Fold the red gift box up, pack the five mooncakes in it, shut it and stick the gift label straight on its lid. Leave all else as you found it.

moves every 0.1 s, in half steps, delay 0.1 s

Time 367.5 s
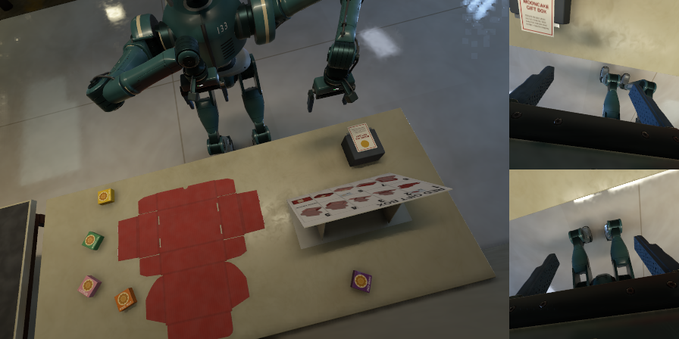C568 R446675380500600500402500482110e376643370 L546683375500600500402500482110e562623448

hold
R500506500 L500506500
R500520500e500518500 L500520500e500518500
R500536500e500536500 L500536500e500536500
R500546500e500544500 L500546500e500544500
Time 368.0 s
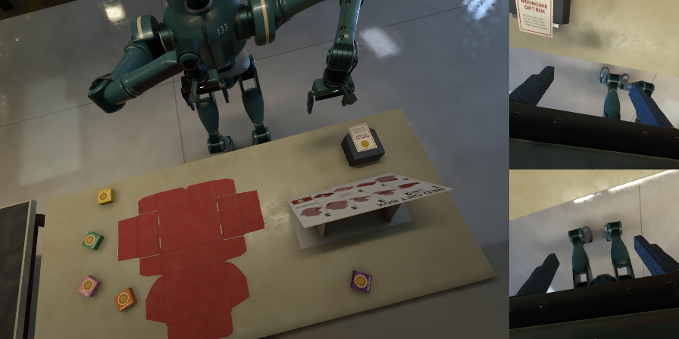C568 R446678380500600500402500482110e375645370 L546687375500600500402500482110e562625448

R500546500e500544500 L500546500e500542500
R500540500e500542500 L500540500e500542500
R500530500e502536501 L500530500e499538502
Le499520502
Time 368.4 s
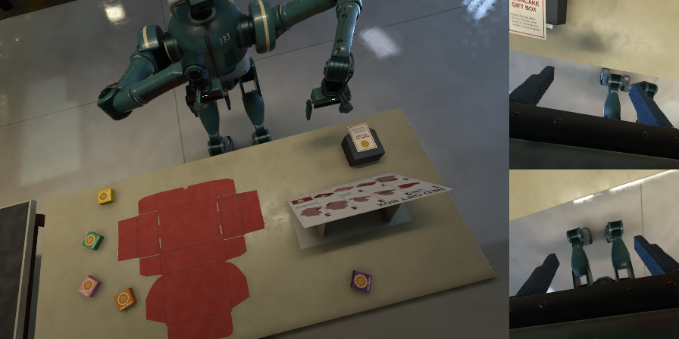C568 R446688380500600500402500482110e376657370 L546697375500600500402500482110e562637448

hold
R500500500
hold
hold
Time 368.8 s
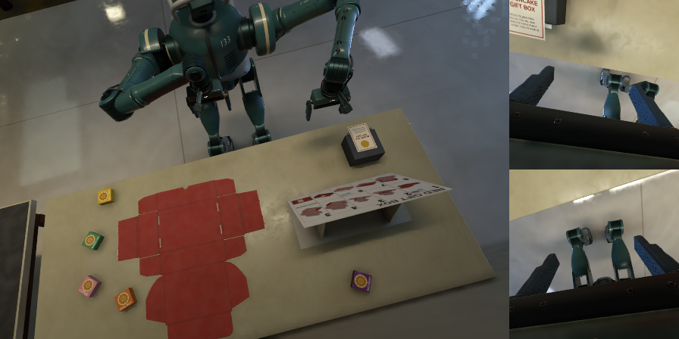C568 R446688380500600500402500482110e376657371 L546697375500600500402500482110e562637448

hold
B502497500
B507493500
B512488500
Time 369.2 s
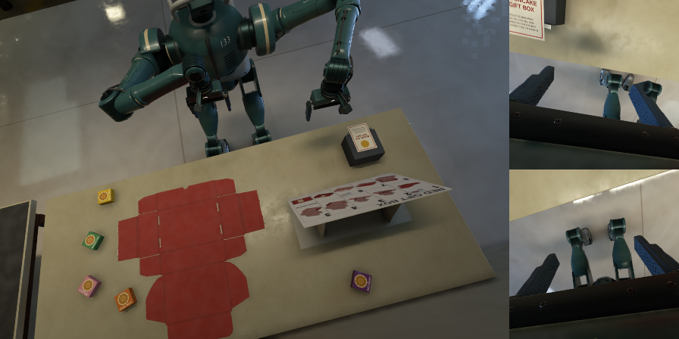C568 R446688379500600500402500482110e375657370 L546697375500600500402500482110e561637448

B516483500
B520479501
B524475501
B528472501
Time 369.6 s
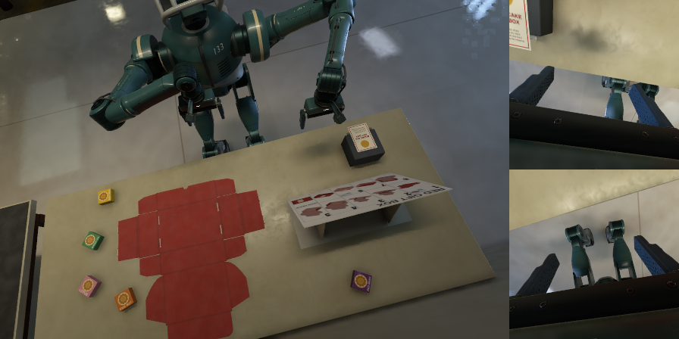C568 R439688370500600500402500481110e370657362 L539697365500600500402500482110e556637440

B530469501
B532467501
B533465500
B534464500
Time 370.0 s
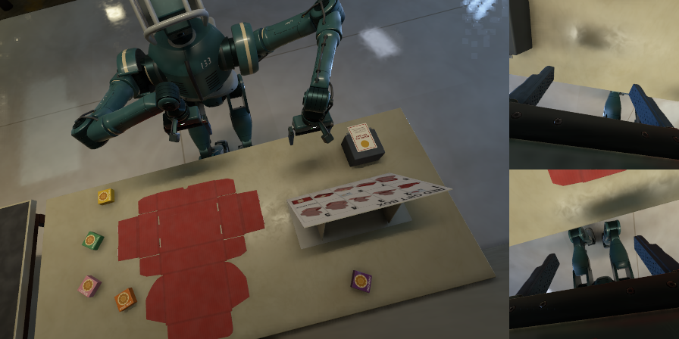C568 R428688354500600500402500481110e359657346 L528697349500600500402500481110e545637425

B535464501
B534465501
B533466501
B531468501
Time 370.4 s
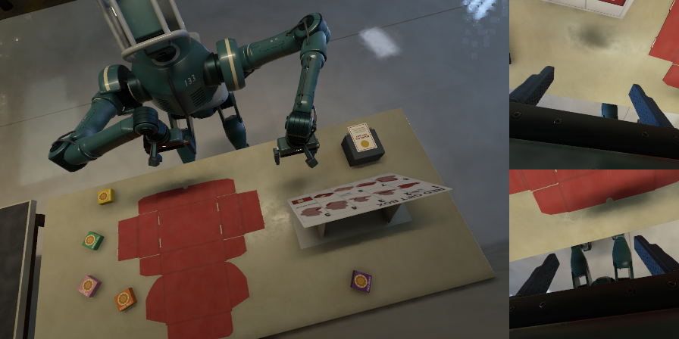C568 R415688336500600500402500481110e346657328 L515697331500600500402500481110e532637407

B528470501
B525473500
B522477500
B518481501
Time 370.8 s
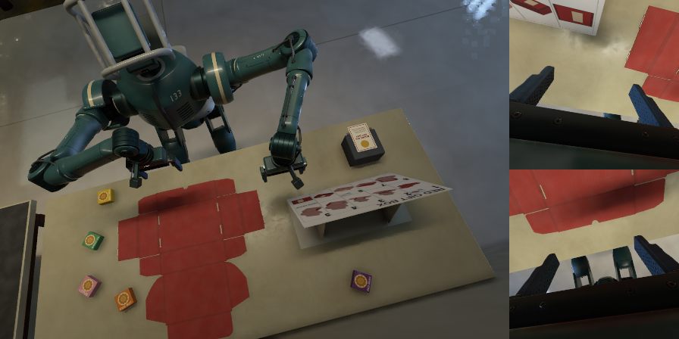C568 R405688321500600500402500481110e336657313 L505697317500600500402500481110e521637392

B514485501
B509490500
B505496500
hold
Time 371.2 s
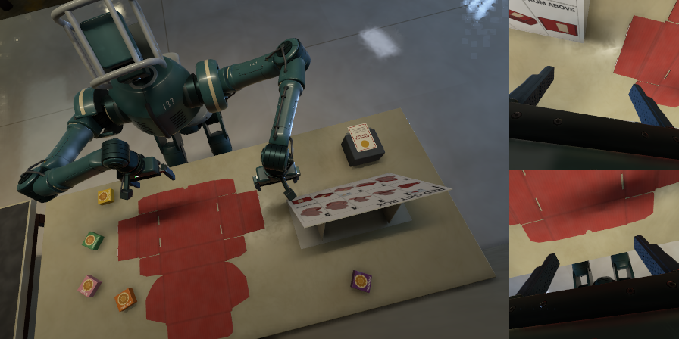C568 R400688314500600500402500481110e330657305 L500697311500600500402500481110e516637385

hold
hold
hold
hold
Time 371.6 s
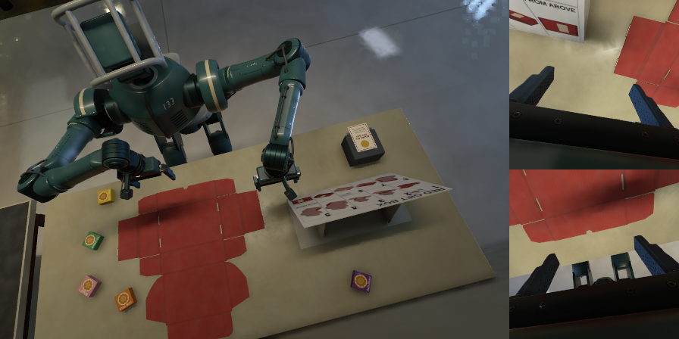C568 R401688315500600500402500481110e330657305 L501697311500600500402500481110e516637384

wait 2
L503500500498500499500
L506498499497498498500
L508496499494498498500
L511496499492498497500e500494513
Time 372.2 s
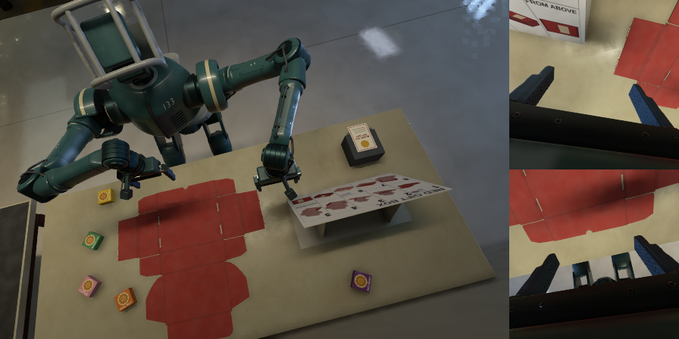C568 R401688315500600500402500481110e330657304 L502697311501600499402501480110e516637385

L515496497491496495500e498492516
L518494497489494494500e499494520
L522492497485494493500e503496525
L522490497483494492500e504496531
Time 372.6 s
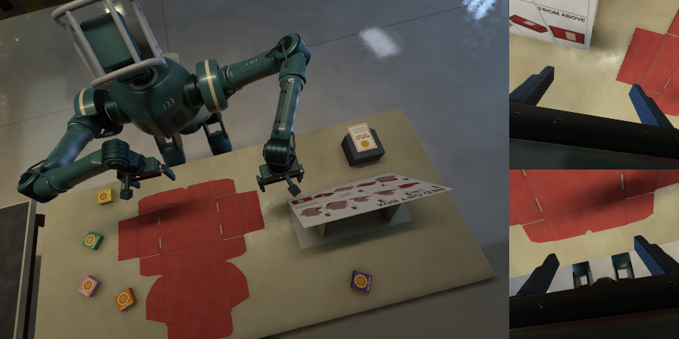C568 R401688314500600500402500481110e330657305 L505696310504600492403503477110e516636388

L524490499482494493500e502496532
L527488496479494494500e503498535
L527486496478494493500e504500537
L525486497478494493500e503502538
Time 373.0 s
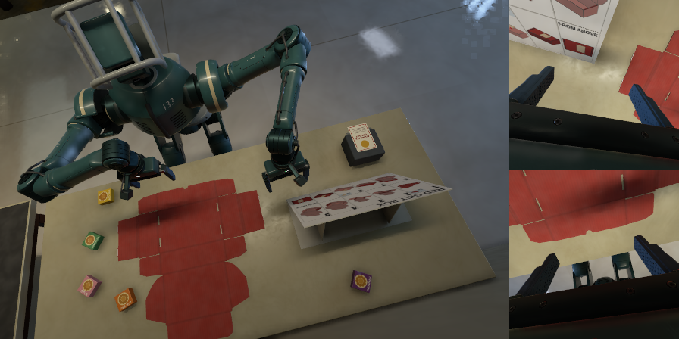C568 R401688315500600500402500481110e330657304 L511693309511596476404504472110e517636398

L524484496475496493500e504504544
L522484495471498495500e504508547
L519482492468500495500e505514548
L513482487465504495500e510524546
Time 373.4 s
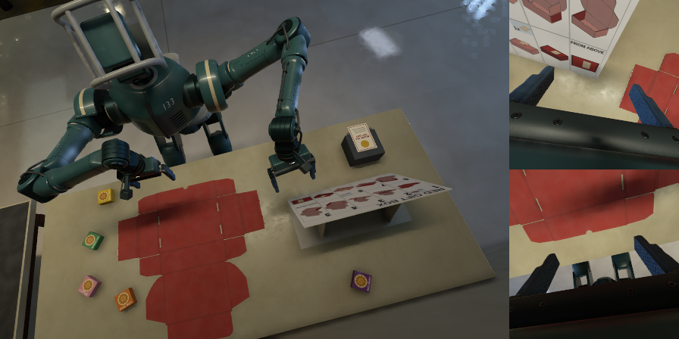C568 R401688314500600500402500481110e330657304 L516690309516590460405503468110e517637405

L503478480463510496500e515536545
L491472470454520494500e520552539
L469462455445532492500
L447448445437542489500
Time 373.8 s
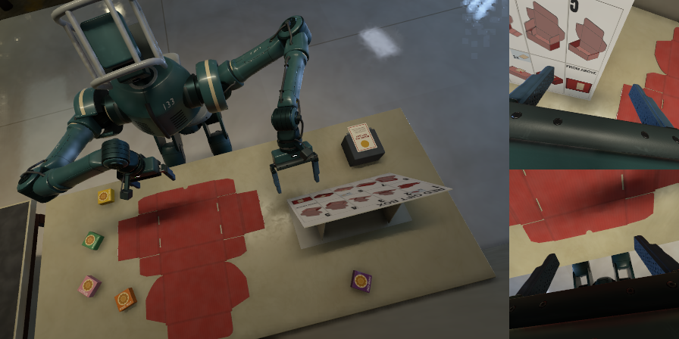C568 R401688315500600500402500481110e330657304 L516684303513569429402498480110e522649416

L427436444436546485500e530596501
L412424453434546481500e526602483
L401412464431546478500e522604472
L397406479427544476500e514600457
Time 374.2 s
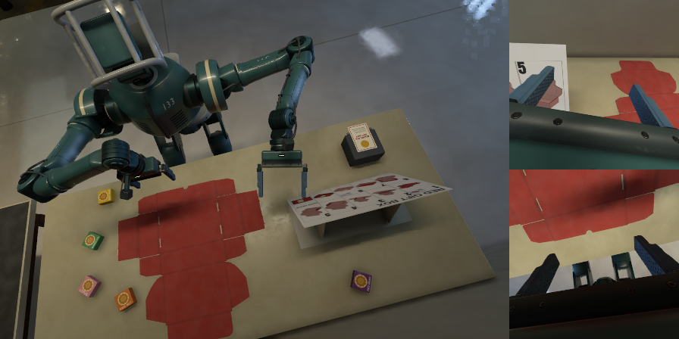C568 R401688315500600500402500481110e330657304 L501671292493532406401507510110e527666415

L401408490424538473500e507594447
L417422495428528471500e499582440
L434440493435520469500e495570439
L451464491442512467500e491554444
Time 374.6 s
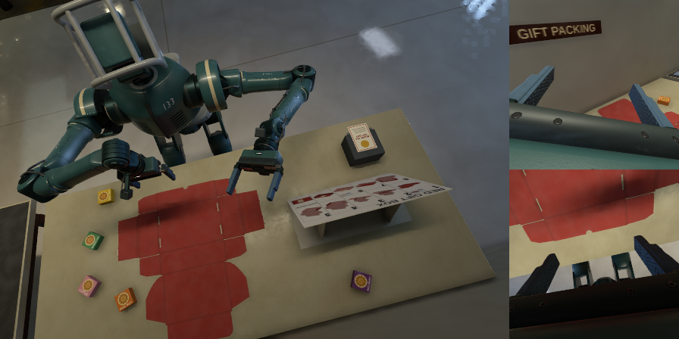C568 R401688315500600500402500481110e330657304 L480652289466483407411539525110e529686404

L455482492447510463500
L449494493450508457500
L440500495449508449500
L428510504448510443500
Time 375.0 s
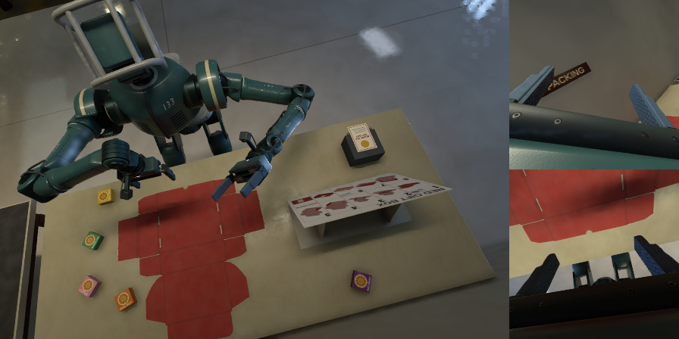C568 R401688315500600500402500481110e330657305 L469647288450460423429570509110e526696392

L416518512445514438500e487508449
L408532519442518431500e485506448
L404546524442520428500
L408562529442522426500
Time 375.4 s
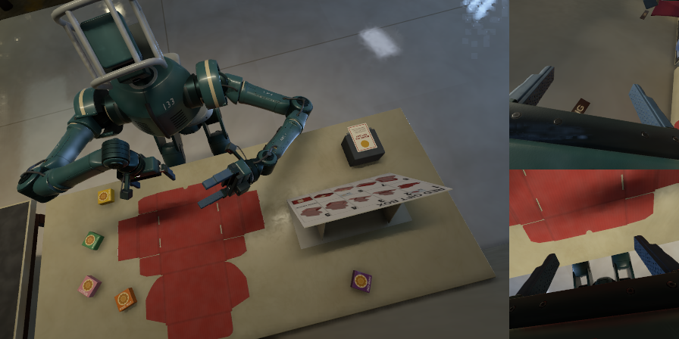C568 R401688315500600500402500481110e330657304 L450651290423463447469593479110e524698381

L419576528444526422500
L434588522447528422500
L453596514453528424500
L474600507456528424500
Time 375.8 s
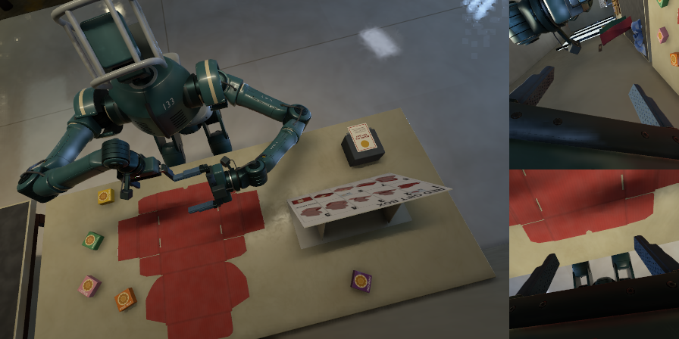C568 R401688315500600500402500481110e330657304 L432667295403498474514579441110e521694370

L493598502460528425500
L512592494466526427500e488462467
L527584488472524429500e486460469
L541574484475522432500e485458470
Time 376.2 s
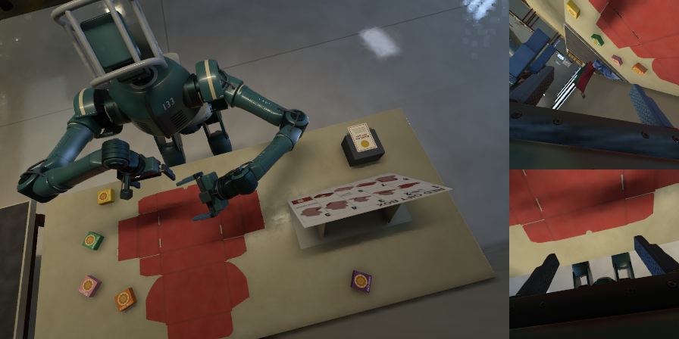C568 R401688315500600500402500481110e330657304 L430688295413547487535542416110e518687361

L552560480478520434500e484460472
L559546478481518437500
L561534477485514442500
L562524480488512447500
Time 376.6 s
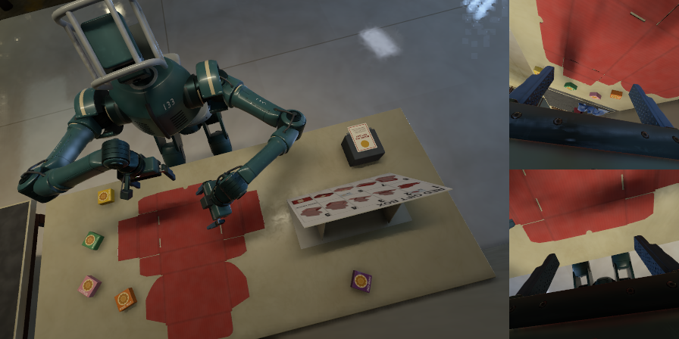C568 R401688315500600500402500481110e330657305 L441702291445582488533509406110e514679355

L562514480491510450500
L558506482494508457500
L552498485496506461500
L546494488496504466500
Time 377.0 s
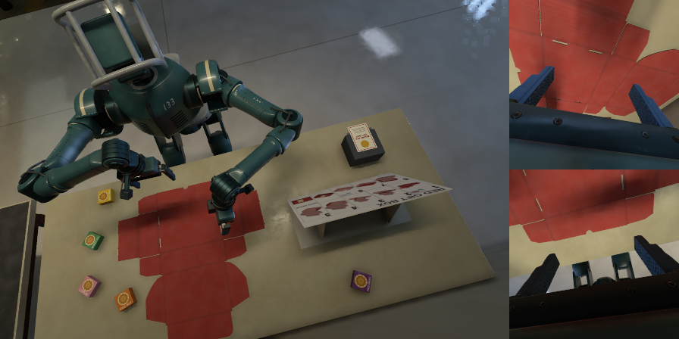C568 R401688315500600500402500481110e330657305 L454706287478596485525491404110e512673352

L539494490497502472500
L532494492497502478500
L522494495498500486500
L512496497499500492500
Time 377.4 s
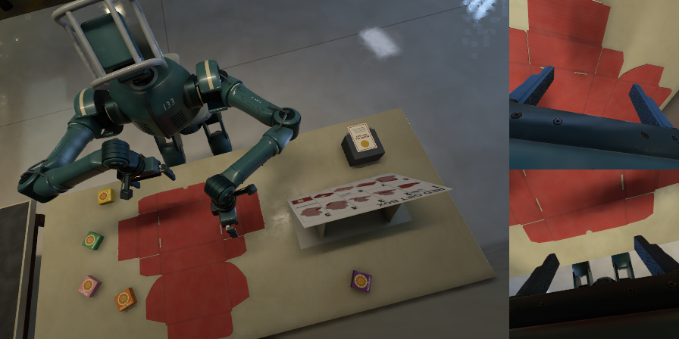C568 R401688315500600500402500481110e330657305 L463704285499599483520484403110e510669351

L506498499
L500498500500500497500
L500500500
hold
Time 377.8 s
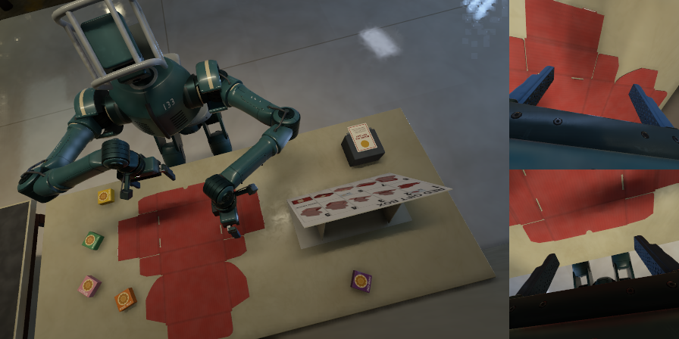C568 R401688315500600500402500481110e330657305 L465704284503598483519483403110e509668350

R500500500500500500460 L500500500500500500460
R485506480498518499460e475490506 L500506497500490503500
R464518449497548495460e438470520 L499516489503472505500
R447528425496570492460e420476526 L498524483505462507500
